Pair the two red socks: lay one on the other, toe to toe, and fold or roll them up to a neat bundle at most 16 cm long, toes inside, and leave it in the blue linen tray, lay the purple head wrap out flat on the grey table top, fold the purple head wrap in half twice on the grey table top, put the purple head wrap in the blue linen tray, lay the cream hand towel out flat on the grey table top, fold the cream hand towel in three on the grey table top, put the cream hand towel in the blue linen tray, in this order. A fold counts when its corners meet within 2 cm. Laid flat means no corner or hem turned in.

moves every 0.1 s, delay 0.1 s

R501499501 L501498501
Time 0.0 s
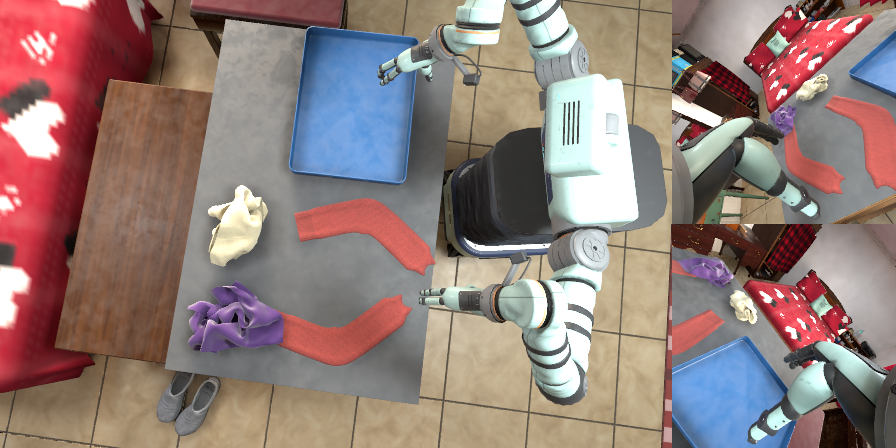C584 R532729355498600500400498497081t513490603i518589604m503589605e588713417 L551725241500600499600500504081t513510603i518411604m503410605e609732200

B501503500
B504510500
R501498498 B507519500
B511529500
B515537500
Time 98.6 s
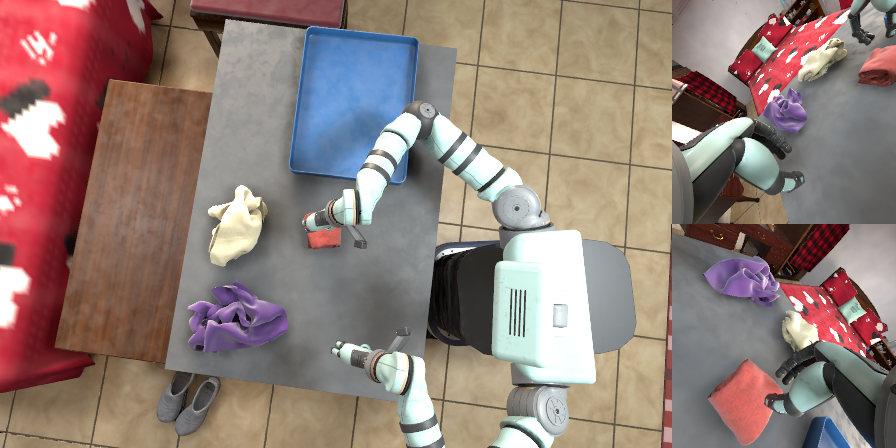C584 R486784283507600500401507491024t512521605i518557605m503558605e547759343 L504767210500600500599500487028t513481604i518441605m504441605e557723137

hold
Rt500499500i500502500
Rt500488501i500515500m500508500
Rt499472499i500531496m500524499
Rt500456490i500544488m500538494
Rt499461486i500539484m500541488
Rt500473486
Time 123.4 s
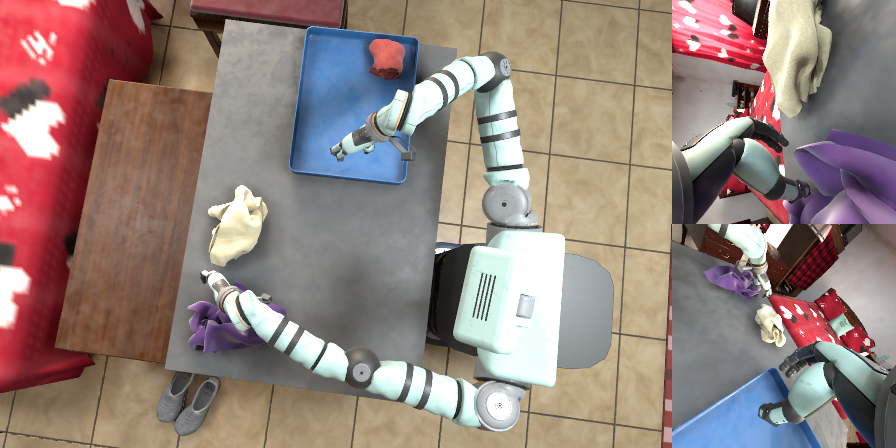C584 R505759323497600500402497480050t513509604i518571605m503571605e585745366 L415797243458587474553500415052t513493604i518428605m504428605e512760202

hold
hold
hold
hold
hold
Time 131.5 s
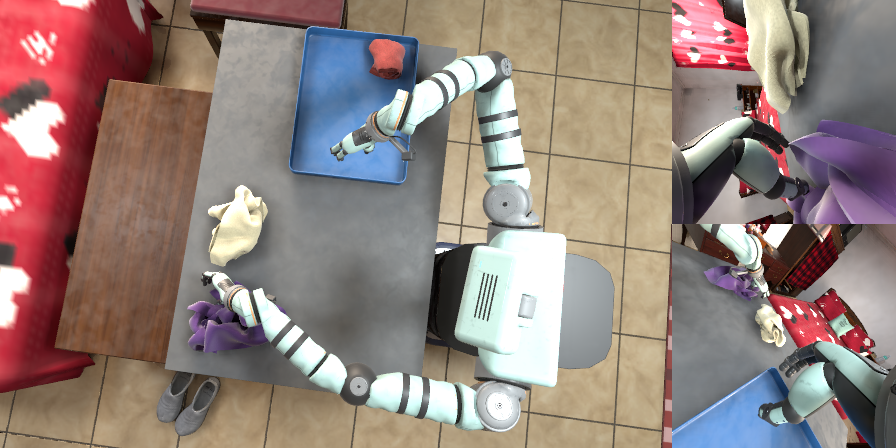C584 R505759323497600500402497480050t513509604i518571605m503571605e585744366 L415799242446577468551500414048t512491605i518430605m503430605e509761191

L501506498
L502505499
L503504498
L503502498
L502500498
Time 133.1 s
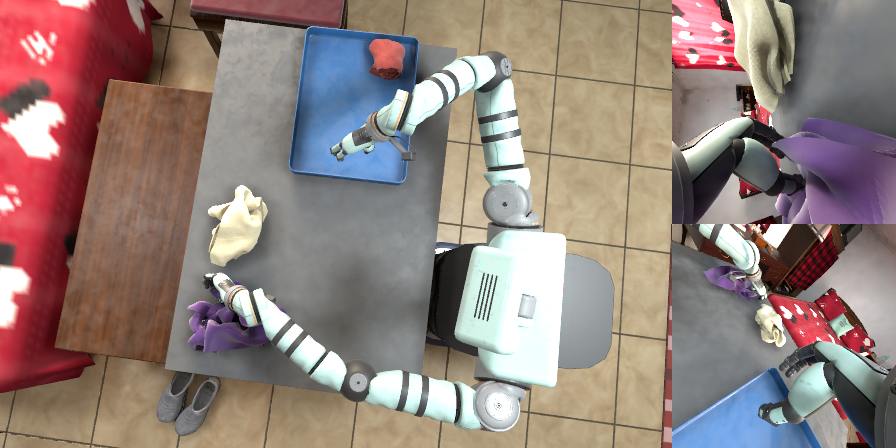C584 R505759323497600500402497480050t513509604i518571605m503571605e585744366 L414803242445577468551500414032t512484605i518439605m503439605e510763192

Lt500496500i500505500m500505500
Lt500495500i500506500m500505500
Lt500495500i500506500m500505500
Lt500495500i500506500m500505500
Lt500495500i500506500m500505500
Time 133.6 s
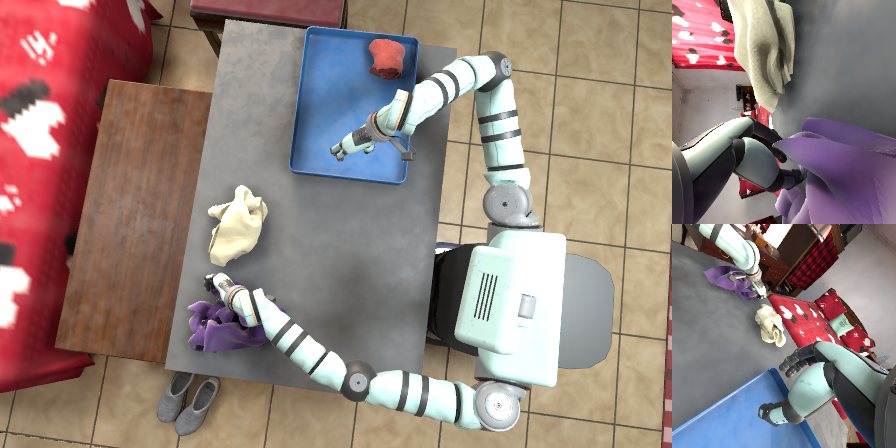C584 R505759323497600500402497480050t513509604i518571605m503571605e585744366 L414803242445577468551500414018t513478605i518447606m503447605e510763192

Lt500495500i500506500m500505500
Lt500495500i500506500m500505500
Lt500495500i500506500m500506500
Lt500494500i500507499m500506500
Lt500494500i500507499m500506500
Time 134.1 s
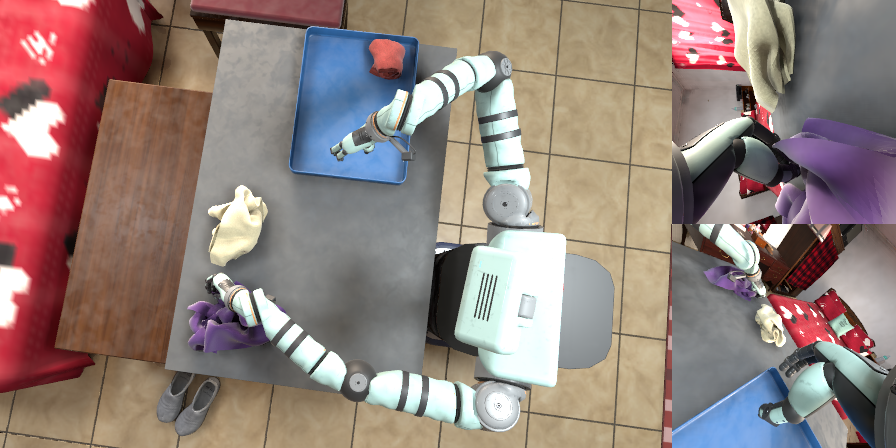C584 R505759323497600500402497480050t513509604i518571605m503571605e585744366 L414803242445577468551500414003t513471605i518455606m503454606e510763192

Lt500494499i500506498m500506499
Lt500493500m500505500
Lt500492500i500504499
Lt501494498i499502499m500501499
Lt501489496i499507497m500504498
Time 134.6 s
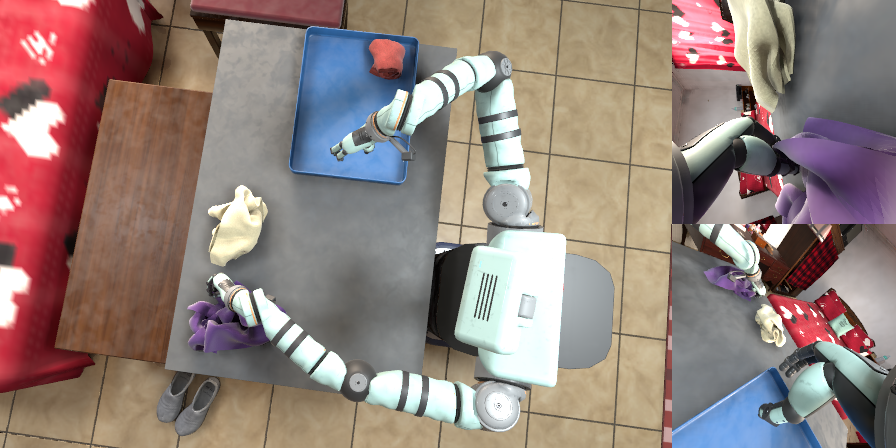C584 R505759323497600500402497480050t513509604i518571605m503571605e585744366 L414803242445577468551500414000t512468606i519458605m503461606e510763192

Lt502483495i498510496m501505498
Lt502482495
hold
Li499510496
Lm500504497
hold
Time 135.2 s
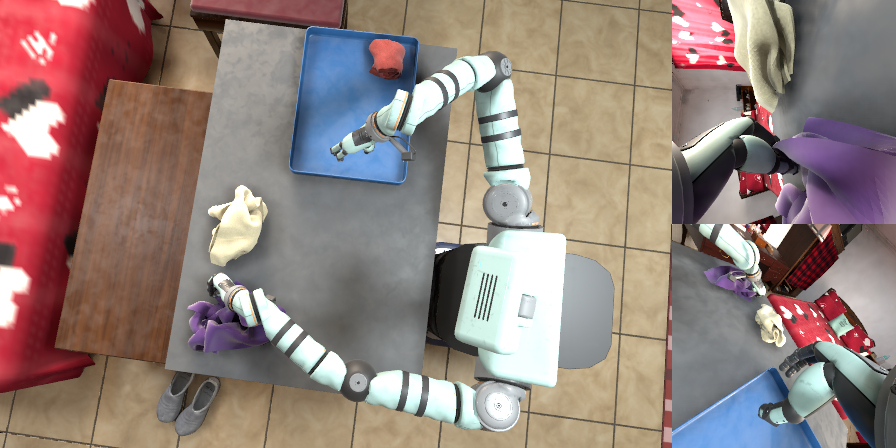C584 R505759323497600500402497480050t513509604i518571605m503571605e585744366 L414803242445577468551500414000t511467606i518459605m504462606e510763192

hold
Lt502487496i496506497m500503498
L504496498t502484495i496508497m500504498
L505491499t503481493i496510495m500505497
L505485499i497511495
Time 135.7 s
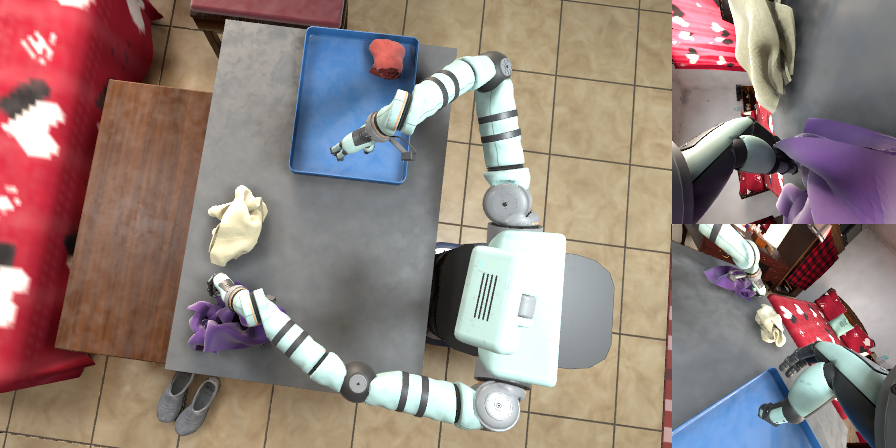C584 R505759323497600500402497480050t513509604i518571605m503571605e585744366 L415802242445577467551499414000t511466606i519459605m504461606e509763192

L507481500t503480493m500506497
L508479500i496512495
L508478500
L510480499501500500500t503481492m501507496
L511480499502500500500t504480492i494511495
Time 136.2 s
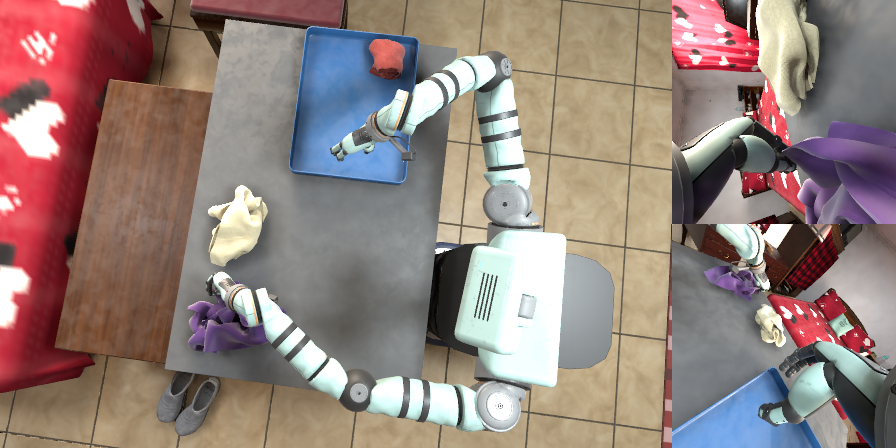C584 R505759323497600500402497480050t513509604i518571605m503571605e585744366 L418792243445577468551500414000t511463605i521460605m503461606e509758189

L511480499502500499500t504479491i494513494e500488493
L512481499503500499500t504478491m502507496
L512481499503500499500
L512482499503500499500t505476489i495515492m502508495
L511486499503500499500
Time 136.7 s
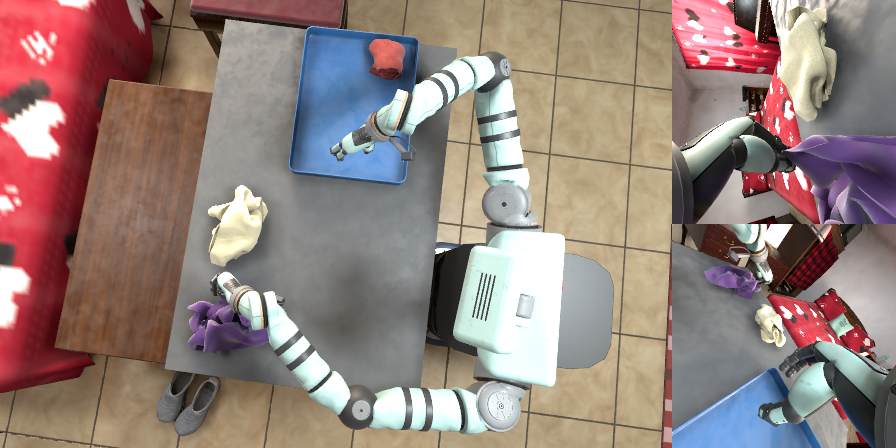C584 R505759323497600500402497480050t513509604i518571605m503571605e585745366 L423783243446579471551503414000t510462605i520460605m503461606e509751181

L508490498502500499500t505476489i496516492
L505494499t505476488
L503497499t505475488i496517491m501510494
Lt506473487i496519490
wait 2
Lt506472486
Lt506471485i496519489m501511493
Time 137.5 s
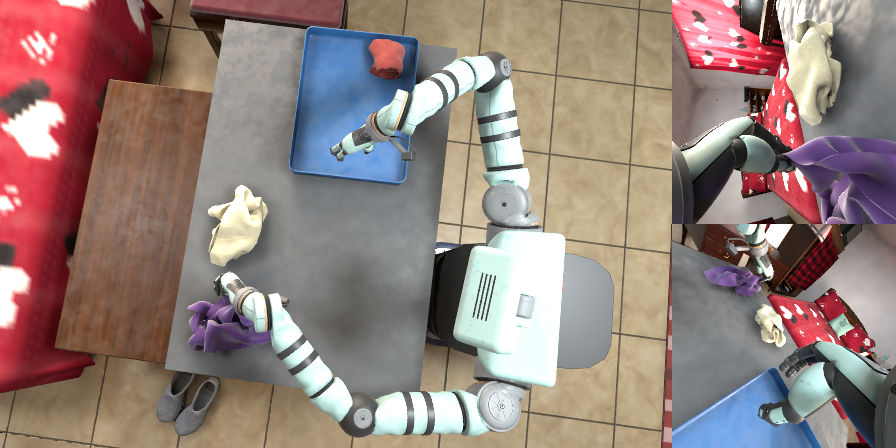C584 R505759323497600500402497480050t513509604i518571605m503571605e585745366 L426779243447580473551505414000t510462605i519460605m503461606e509749178

L500499499i496520489
Lt506470485
Lt507470484
L502498499i496521488
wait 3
L504491498502500500500
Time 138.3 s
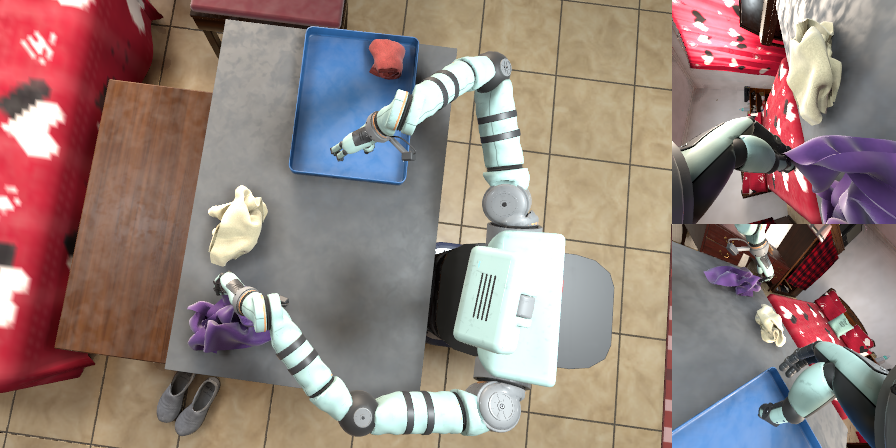C584 R505759323497600500402497480050t513509604i518571605m503571605e585745366 L425779243447580473551505414000t510461605i519460605m503461606e509749179

L508483496504500500500
L511476495505499500500
L513471494505499500500m501511493
L513469494506499500500
L513469494506498500500
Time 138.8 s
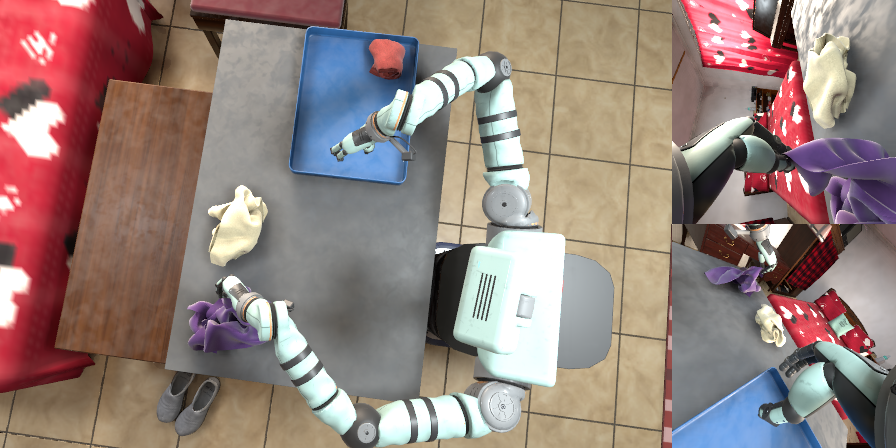C584 R505759323497600500402497479050t513509604i518571605m503571605e585745366 L430768242447582479551512415000t510461605i519460605m503461606e510744173

L513469495506498500500
L513469495506499499500e505486493
L513468495507499499500
L514468495507499500500
L514469496507499500500
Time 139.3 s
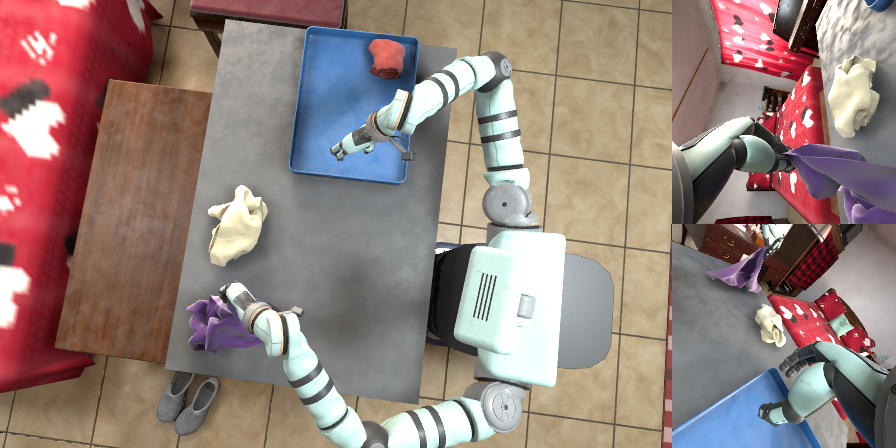C584 R505759323497600500402497480050t513509604i518571605m503571605e585745366 L437752239448584488554522419000t510461605i519460605m503461606e514737167

L513469496507499500500
L513469496507499500500
L514469497507499500500
L514469496507499499500
L514470496507499499500
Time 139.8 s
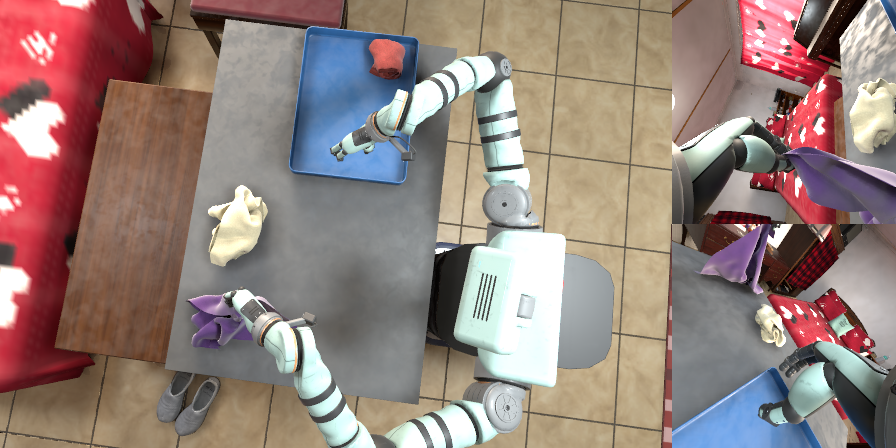C584 R505759323497600500402497480050t513509604i518571605m503571605e585745366 L444735238448585498555532423000t510461605i519460605m503461606e517731162

L514469497507499500500
L514469496507499500500
L514469496508500500500e507489496
L514470496508500500500
L515469496508500500500
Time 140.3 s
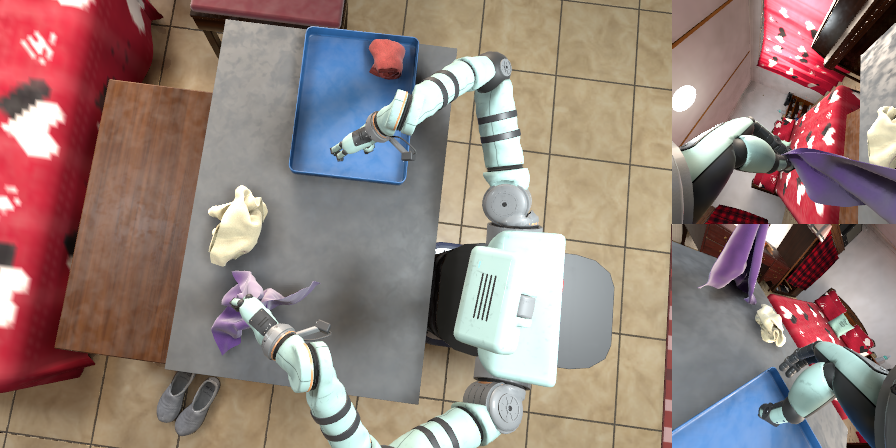C584 R505759323497600500402497480050t513509604i518571605m503571605e585745366 L451719237448585510556543429000t510461605i519460605m503461606e521725159

L515469497507500500500
L514470497507500501500
L514470497508500501500
L515470496508500501500
L515470496507500501500
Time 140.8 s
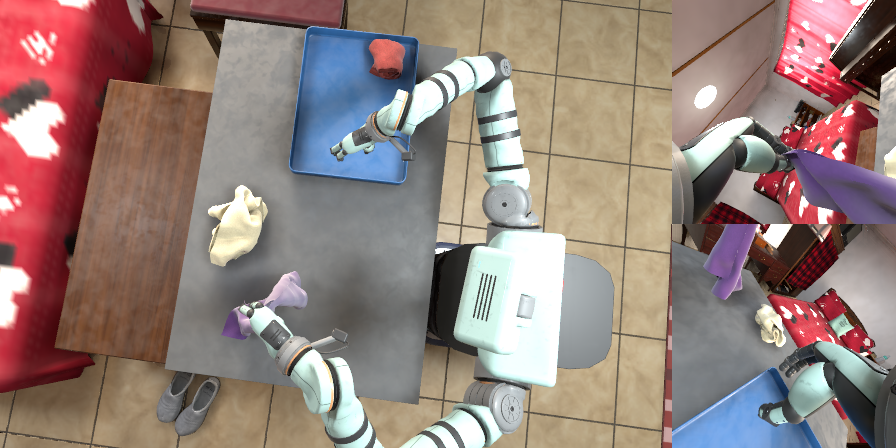C584 R505759323497600500402497480050t513509604i518571605m503571605e585745366 L458702236447582522556553436000t510461605i519460605m503461606e524720157

L515470496507500501500
L514470497507500502500
L514470497507501502500
L514469497507501502500
L514469496507501502500
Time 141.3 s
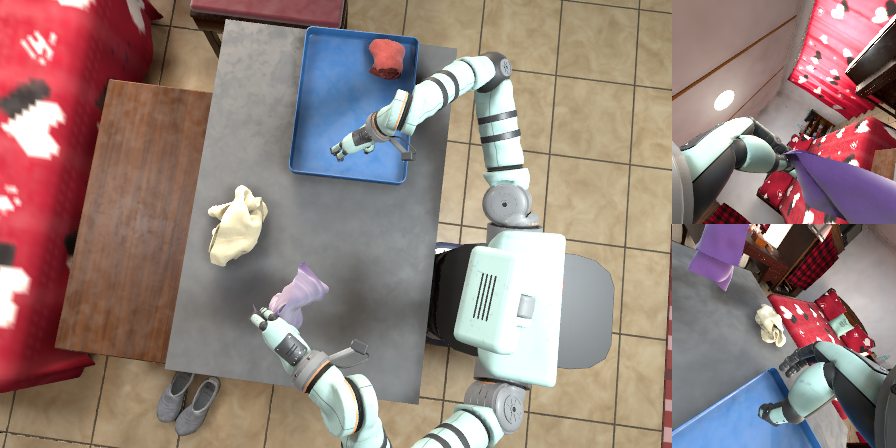C584 R505759323497600500402497480050t513509604i518571605m503571605e585745366 L466686235445577532554562443000t510461605i519460605m503461606e528716157

L515469496508501503500
L515470496507501503500e507492501
L514470496507501503500
L514470496507501503500
L514470497507501503500
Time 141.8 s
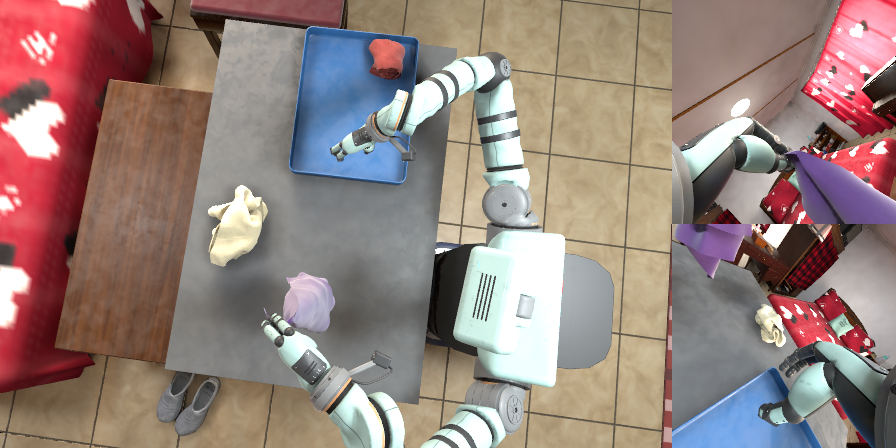C584 R505759323497600500402497480050t513509604i518571605m503571605e585745366 L473669233442569543549572451000t510461605i519460605m503461606e532711157

L514470497507501503500
L514469496507501503500
L514471496506501503500i496520489
L513475496505501503500
L509481497504501503500
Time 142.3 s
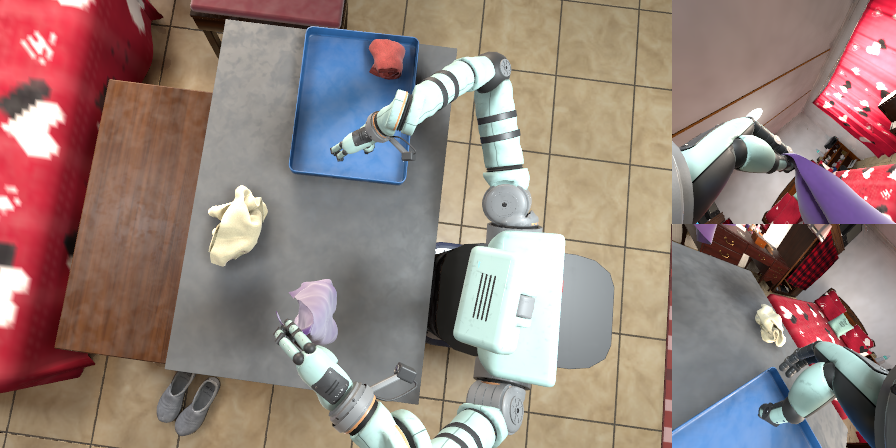C584 R505759323497600500402497480050t513509604i518571605m503571605e585745366 L480653232440560552544580459000t510462605i519460605m503461606e535706160

L506487498503501502500
L504493498502500501500
hold
hold
hold
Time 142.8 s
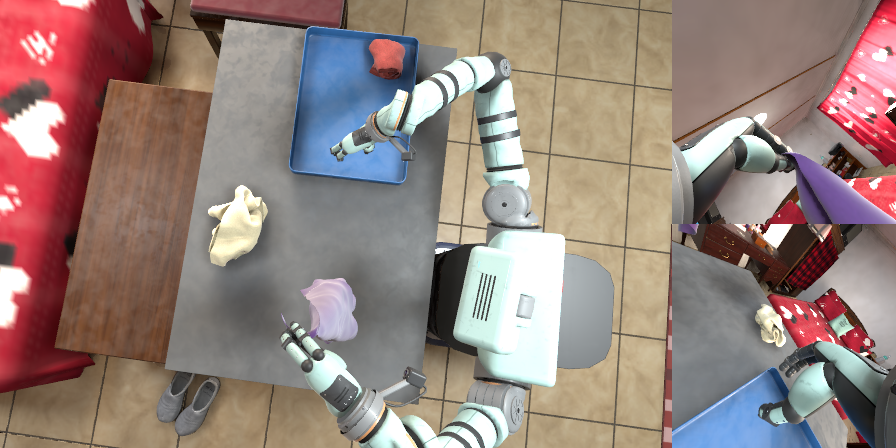C584 R505759323497600500402497480050t513509604i518571605m503571605e585745366 L482649232439557555542582462000t510462605i519460605m503461606e536705161

hold
hold
hold
hold
hold
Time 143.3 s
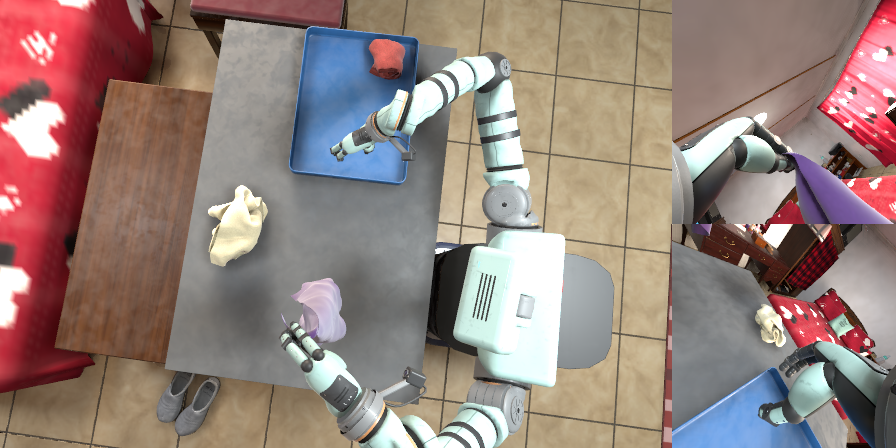C584 R505759323497600500402497480050t513509604i518571605m503571605e585745366 L482649232439557555542582462000t510462605i519460605m503461606e536705161

hold
hold
hold
hold
hold
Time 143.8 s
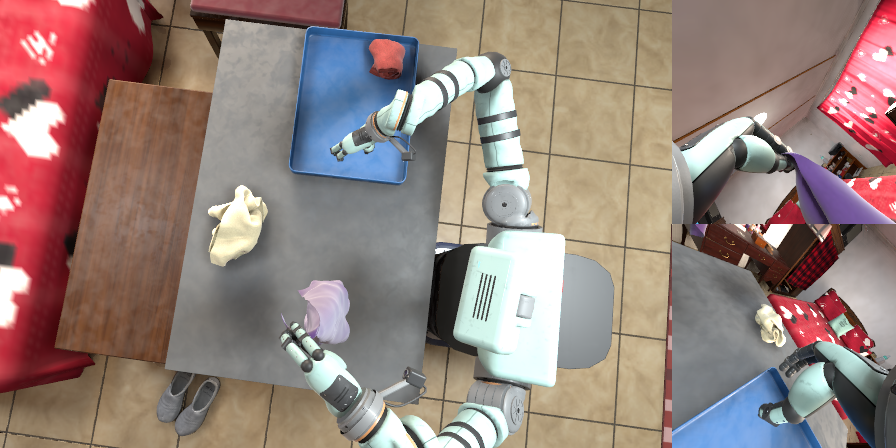C584 R505759323497600500402497480050t513509604i518571605m503571605e585745366 L482649232439557555542582462000t510462605i519460605m503461606e536705161

hold
hold
hold
hold
hold
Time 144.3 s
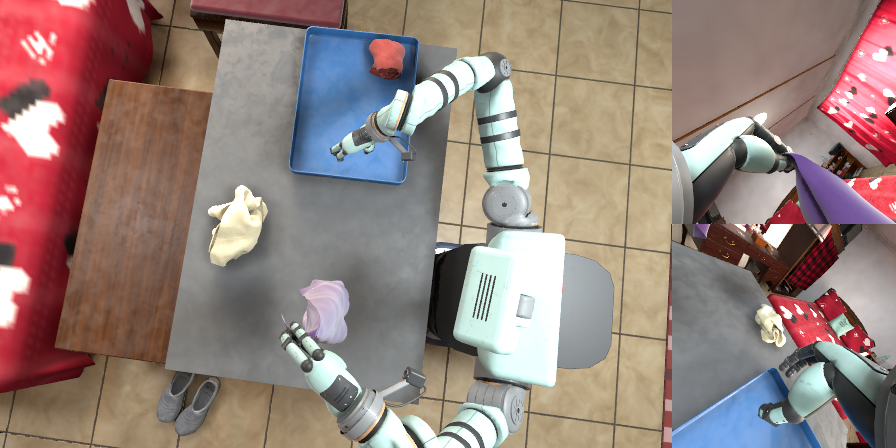C584 R505759323497600500402497480050t513509604i518571605m503571605e585745366 L482649232439557555542582462000t510462605i519460605m503461606e536705161

hold
hold
hold
hold
hold
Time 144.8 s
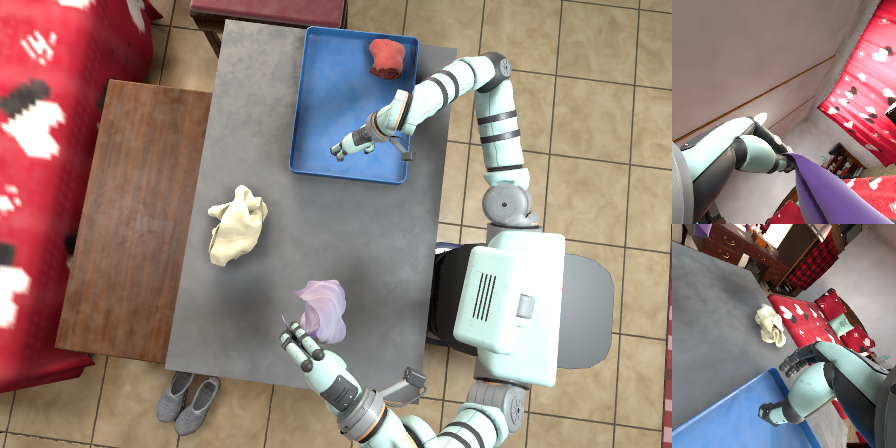C584 R505759323497600500402497480050t513509604i518571605m503571605e585745366 L482649232439557555542582462000t510462605i519460605m503461606e536705161

hold
hold
hold
hold
hold
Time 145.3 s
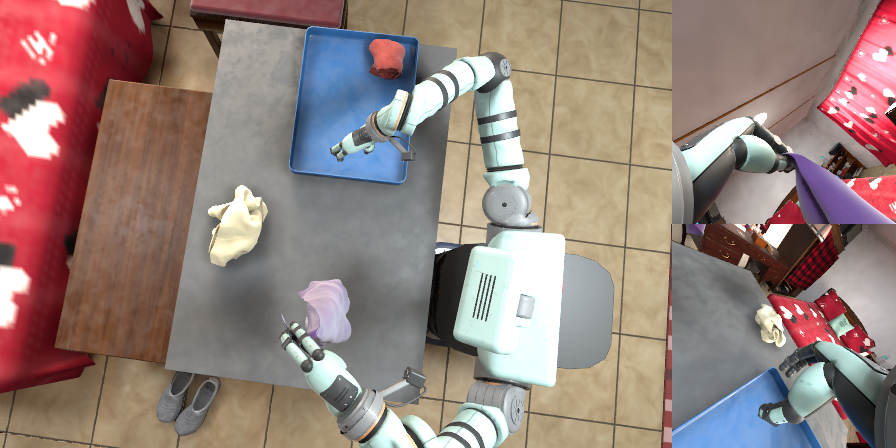C584 R505759323497600500402497480050t513509604i518571605m503571605e585745366 L482649232439557555542582462000t510462605i519460605m503461606e536705161

hold
hold
hold
hold
hold
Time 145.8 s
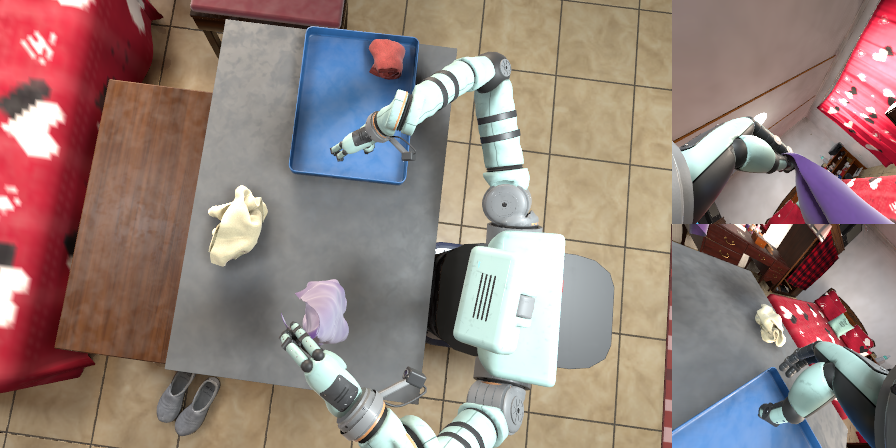C584 R505759323497600500402497480050t513509604i518571605m503571605e585745366 L482649232439557555542582462000t510461605i519460605m503461606e536705161

hold
hold
hold
hold
hold
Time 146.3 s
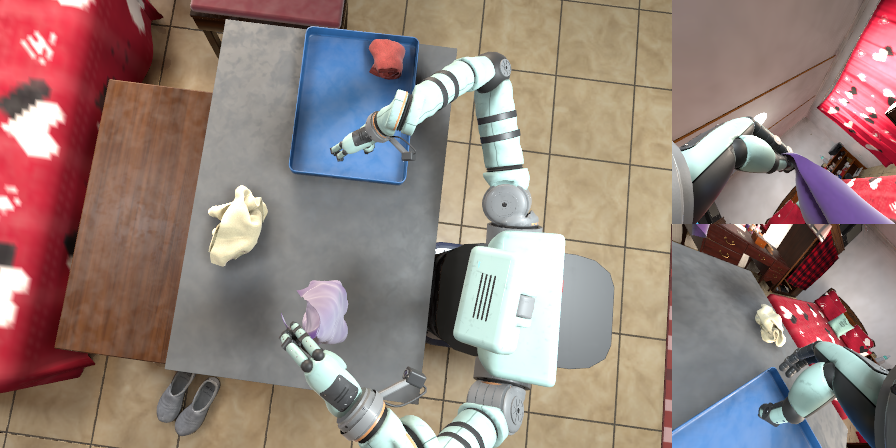C584 R505759323497600500402497480050t513509604i518571605m503571605e585745366 L482649232439557555542582462000t510461605i519460605m503461606e536705161

hold
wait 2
R501499499 L501499499
Re498499500 Le499499496
R501499500 L501499499
R501499499500500500500e500494500 L502499498e500496493
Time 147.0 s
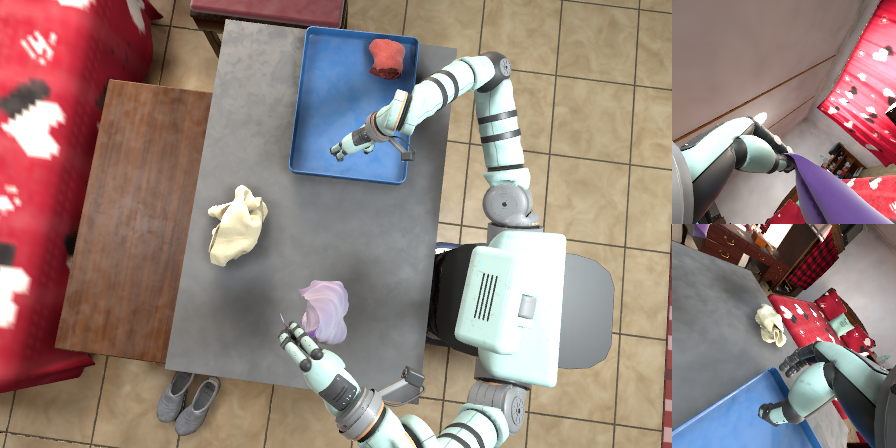C584 R505759323497600500402497480050t513509604i518571605m503571605e585745366 L482649232439557555542582462000t510461605i519460605m503461606e536705161

Re501492500 Le500496491
Re502490500 L501499499e501493490
Re502490500 Le500493489
Re503488500 L500500499e501491489
Re503488500 Le503490488
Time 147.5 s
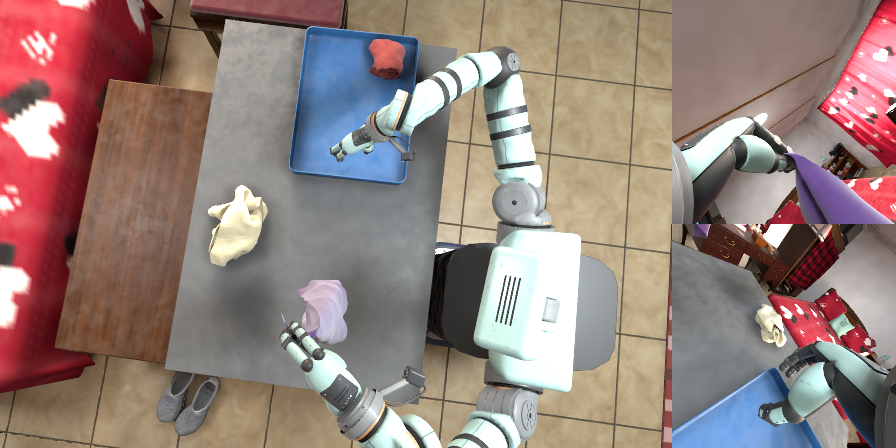C584 R505759323498600500402498480050t513509604i518571605m503571605e588739366 L482649232438557555542582462000t510461605i519460605m503461606e538701155

Re502488500 Le503490489
Re502488499 Le504488489
Re502488499 L501500499e505487489
Re502488499 Le505487490
Re501489499 Le505487491
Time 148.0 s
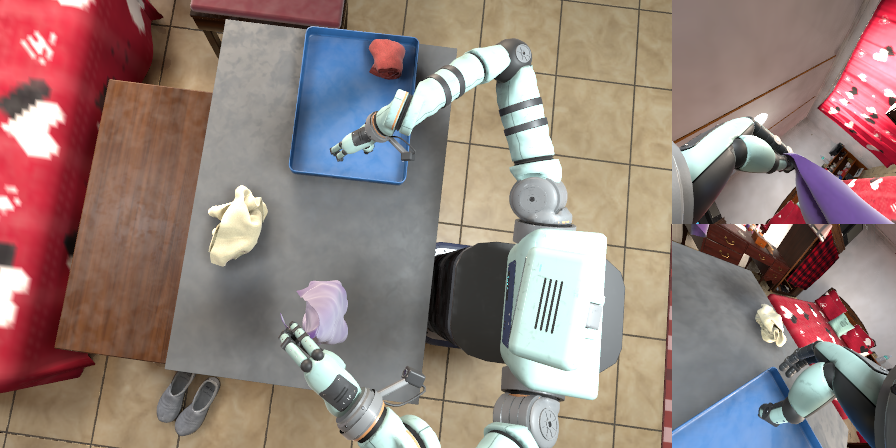C584 R505760323498600499402498479050t513509604i518571605m503571605e591731366 L482649232438557555542582462000t510461605i519460605m503461606e541694148

Re501490499 Le505487492
Re501491498 L501499499e505487493
Re500492498 Le504488494
Re500492498 Le504488494
Re501491498 Le504487494
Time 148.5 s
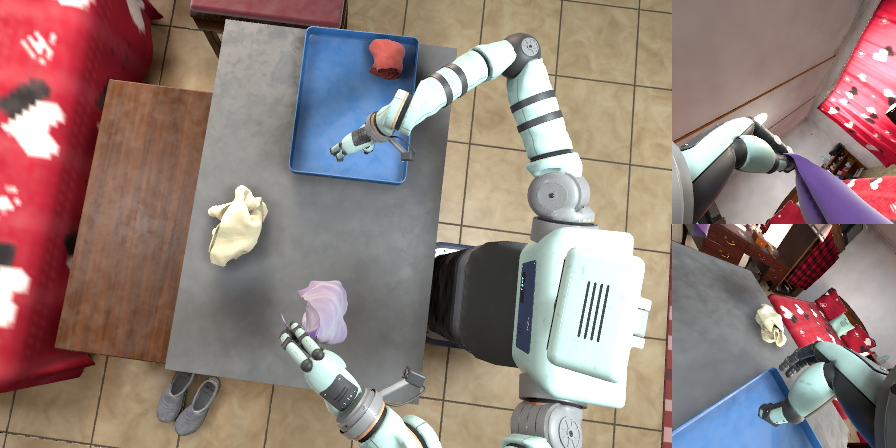C584 R505760323498600499402498479050t513509604i518571605m503571605e592725366 L482649232439557555542582462000t510461605i519460605m503461606e544686143

R502498500e501491497 Le505486494
Re501491497 L502498499e504486495
Re500491497 Le504487495
R501498499e500493497 L501499499e503489496
Re499495497 Le501492497
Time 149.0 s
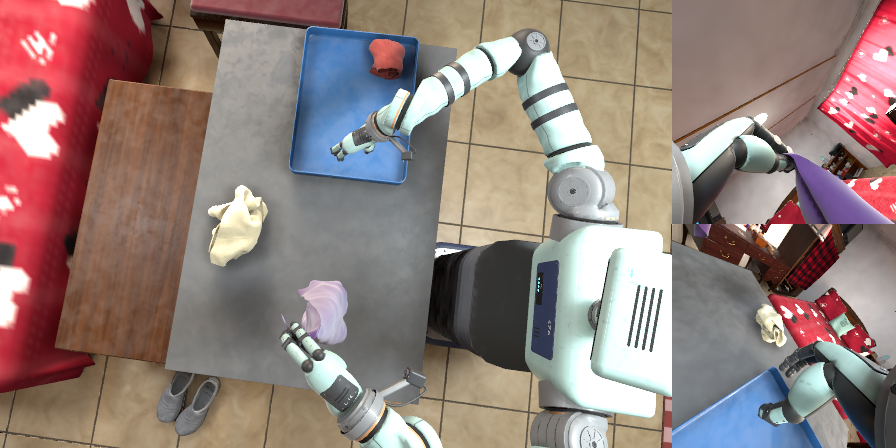C584 R505759323498600499402498479050t513509604i518571605m503571605e594719364 L482649232439557555542582462000t510461605i519460605m503461606e547678139

hold
Re499497498 L502498499e501495499
hold
hold
L502498499
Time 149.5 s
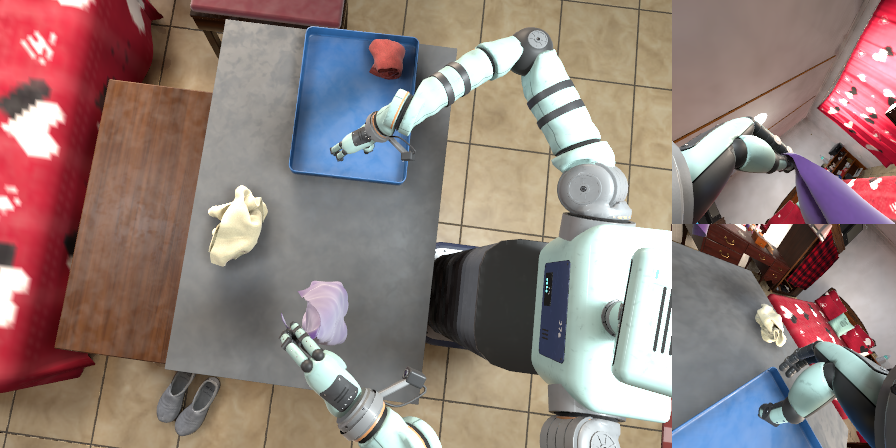C584 R505760323498600500402498480050t513509604i518571605m503571605e594716364 L482649232439557555542582462000t510461605i519460605m503461606e548674138

hold
hold
hold
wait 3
R500497497498499499500t500504500i500495500m500495500 L502499499500502500500
R500496494495498499500 L504500499500504500500
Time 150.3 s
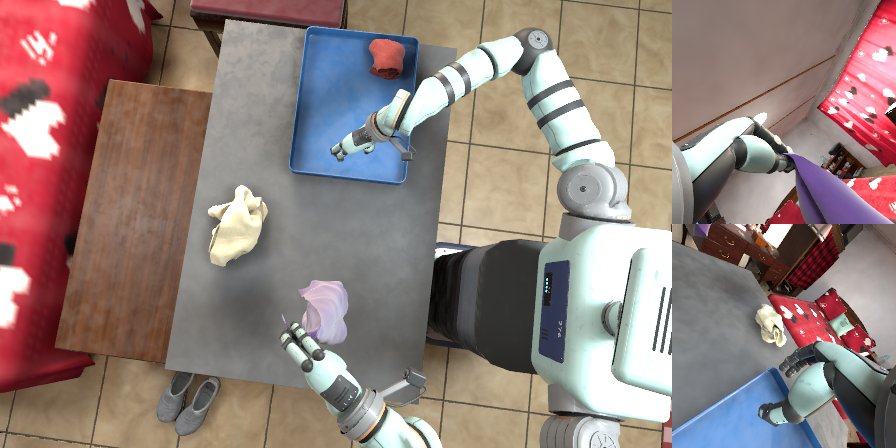C584 R505760323498600500402498480050t513509604i518571605m503571605e594716364 L482649232439557555542582462000t510461605i519460605m503461606e548675138

R500496492492498499500t500503500i500499500m500499500 L505501500500505500500
R500496490490497498500t500511499i500494499m500497499 L507502500500506500500
R499496489490497497500t500502500i500498500m500499500 L507502501500508500500
R499496489490497497500t500509499i500493499m500496499 L507502501500508500500
R499496489490497498500t500496501i500502501m500500501 L506502500500508500500e501501497
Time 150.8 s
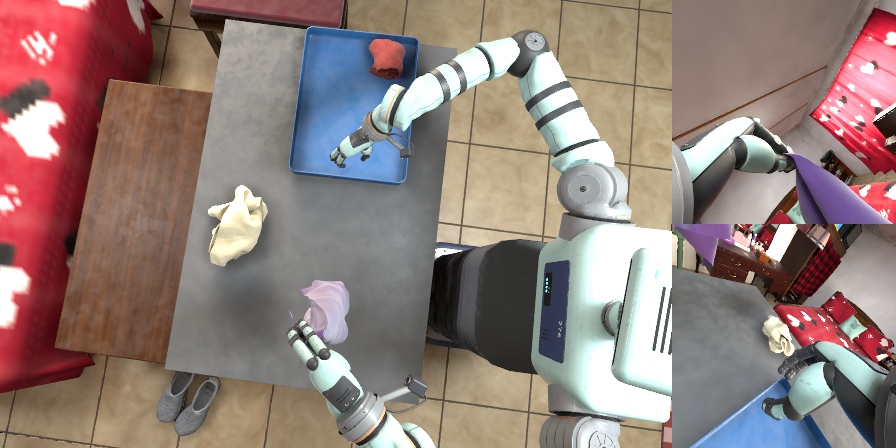C584 R505759318502599485403498475036t513517604i517564605m503566605e593718363 L485651233445557561538582457000t510461605i518461605m503461606e549676137

R500496490490497497500 L507502500501508500500
R500496490489497497500 L508503500501508500500
R500497489489497497500i500501500 L507504500500508500500
R500496489490497497500 L506503501500508500500
R499496489490497497500 L507503501500509500500e493513501
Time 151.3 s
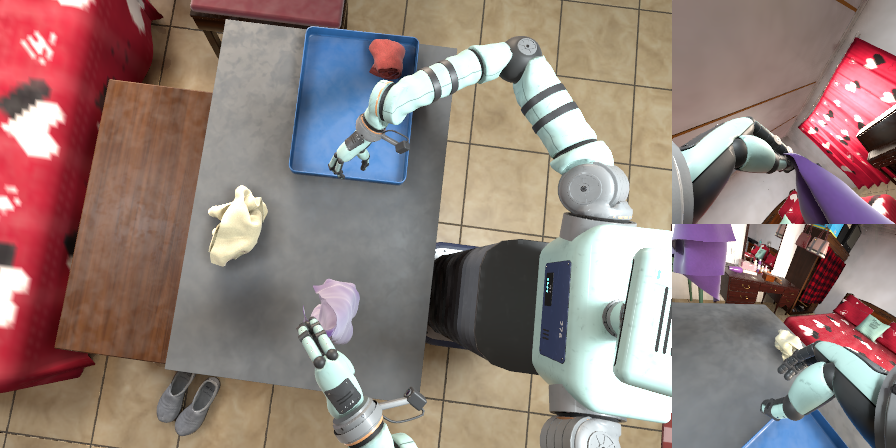C584 R504757312509593465405498470040t513513605i517566606m503566606e590721362 L488653234455557569531582452000t510461605i518461604m503461606e548678135

R499497489490497496500 L507503501500509500500
R500497488490497496500 L507503500500509500500
R500496489490498497500 L508504500500509500500
R500497489490498496500 L508504500500510500500
R500497488490497496500 L507503500501510500500
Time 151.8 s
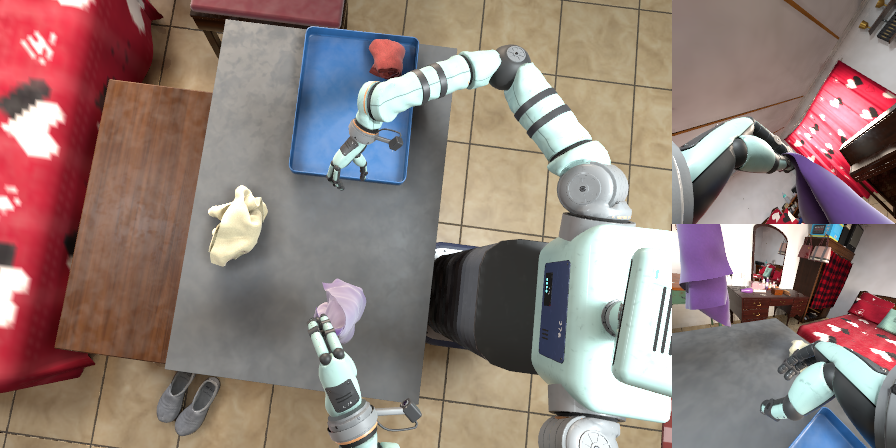C584 R504756305518584449406499465040t513513605i518565606m503566606e587726359 L491656235467557575522582447000t510461605i518461604m503461606e544686135

R500496488490497496500 L507504501501509500500
R500496489490498496500 L507505501500510500500
R500497488490498496500 L507505500500510500500
R500497488490498496500 L508504500500510500500
R500497488490498496500 L508504501500510500500
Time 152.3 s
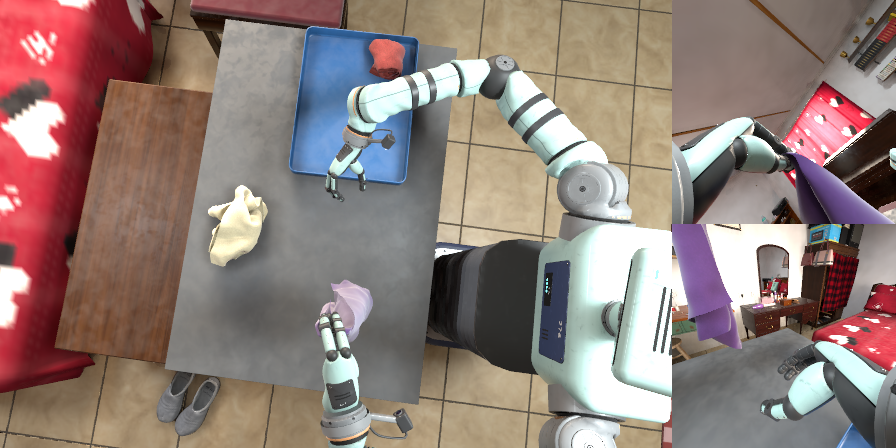C584 R504755297528571435408499460040t513513605i518565606m503566606e583731356 L495659235481557580512582445000t510461604i518462604m503461606e540696138

R500498487491498496500 L507505501500510500500e490518514
R500498488491498495500 L507505500500511500500
R501497488490498495500 L507505500500511500500e490519518
R501497487490497495500 L508505501500511500500e490520520
R501497488490498495500e492517487 L508506501500511500500e492517520
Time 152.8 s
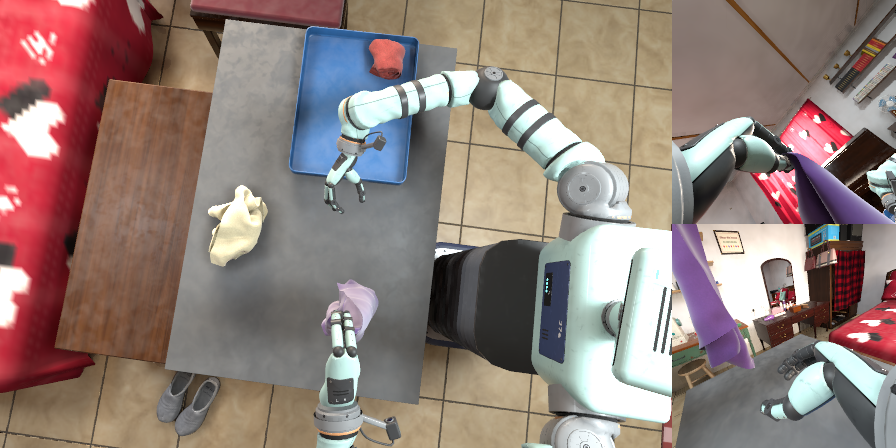C584 R504753290536555425410500457040t513513605i518565606m503566606e579735352 L498662236497557582501582443000t510461604i518462604m503461606e535705145

R502497488491498496500e494521485 L508506501500511500500e493515520
R502497487491498496500e494519485 L508506501500511500500e494513520
R502497487491498495500e493518485 L508506501500512500500e494512521
R502497487491498495500e494518484 L508506500500512500500e495510521
R502497487491498495500e495518483 L508506500500511500500e496509520
